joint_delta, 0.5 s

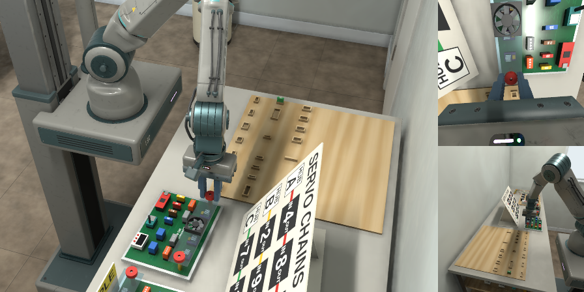R joints -11 38 -57 124 49 44 13, 395 -231 913, 0 0 -100, -100 3 0, 23. Torso joints 537. Base. Camera 653 -1046 1835, -21 71 -67, 96 28 0

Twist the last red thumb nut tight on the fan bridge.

R459547437501563544767478 B500500500
